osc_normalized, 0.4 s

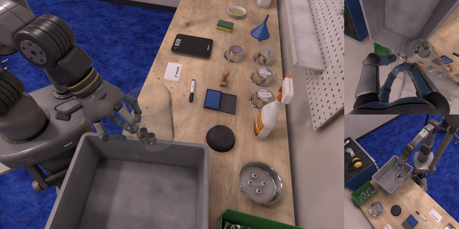R 310 255 1255, 42 30 -85, -48 87 7, 39, tips 0 -23 120, -6 0 115, 0 29 121, -13 0 119. Camera 560 204 1666, -47 31 -82, 52 85 3

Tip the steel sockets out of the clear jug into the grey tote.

[0.334, -0.314, -0.130, -0.360, -0.159, -0.206, 0.61, 0.000, 0.000, 0.000, 0.000, 0.000, 0.000, 0.000, 0.000, 0.000, 0.000, 0.000, 0.000]
